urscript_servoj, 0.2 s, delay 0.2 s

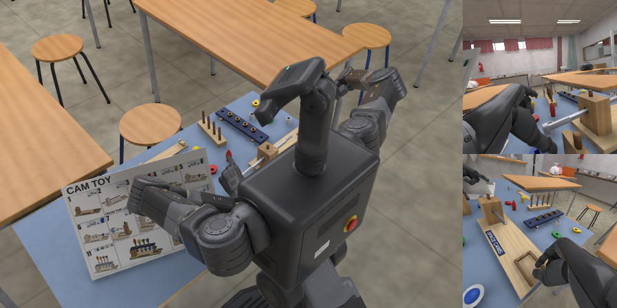R joints 74 73 -112 48 -17 70 103, 377 -547 791, -23 37 -90, 85 53 0, 0, tips 15 38 125, 16 56 126, 7 44 74, -10 40 66, -21 39 60. L joints 73 3 -129 113 -26 -94 147, 357 -131 838, 49 -60 -64, -81 -3 -59, 72, tips 15 12 123, 15 -106 124, 6 -44 74, -10 -40 66, -21 -39 60. Torso joints 281. Base. Camera -318 509 1878, 52 -47 -72, -67 -74 0
servoj([1.2947, 1.2737, -1.9542, 0.8297, -0.2998, 1.2214, 1.7940]) # right
rq_move(255) # right
set_thumb([0.015, 0.038, 0.125]) # right
set_index([0.016, 0.056, 0.126]) # right
set_middle([0.007, 0.044, 0.074]) # right
set_ring([-0.010, 0.040, 0.066]) # right
set_little([-0.021, 0.039, 0.060]) # right
servoj([1.2655, 0.0468, -2.2557, 1.9667, -0.4540, -1.6365, 2.5618]) # left
rq_move(63) # left
set_thumb([0.015, 0.012, 0.123]) # left
set_index([0.015, -0.106, 0.124]) # left
set_middle([0.006, -0.044, 0.074]) # left
set_ring([-0.010, -0.040, 0.066]) # left
set_little([-0.021, -0.039, 0.060]) # left
set_torso([0.281])
set_base([0.000, 0.000, 0.0000])

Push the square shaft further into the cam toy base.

servoj([1.2681, 1.2241, -2.0258, 0.7710, -0.2007, 1.2159, 1.7285]) # right
set_little([-0.021, 0.039, 0.059]) # right
servoj([1.2095, 0.0732, -2.2248, 1.9347, -0.5016, -1.5986, 2.5273]) # left
rq_move(133) # left
set_thumb([0.015, -0.006, 0.124]) # left
set_index([0.015, -0.088, 0.125]) # left
set_ring([-0.010, -0.040, 0.067]) # left
set_base([0.000, 0.000, -0.0002])
